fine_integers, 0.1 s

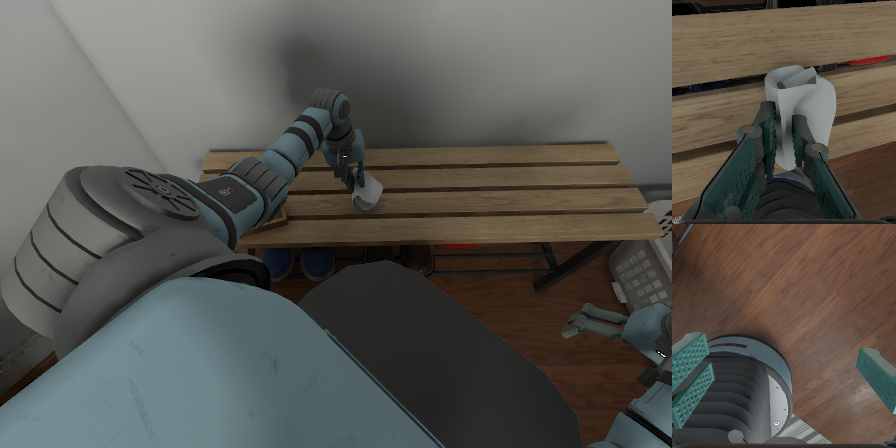R 455 -211 599, 0 0 -100, 0 -100 0, 120. L 476 364 532, 17 -20 -97, 61 -75 26, 13. Camera 83 48 1188, 36 35 -86, 69 -72 -1
45469,-21134,59912,31406,-2,-45,11996,47616,36387,53176,27244,9732,1364,1321

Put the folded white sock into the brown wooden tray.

45470,-21137,59912,31407,0,-19,11999,45772,37422,52124,27267,9697,1288,938
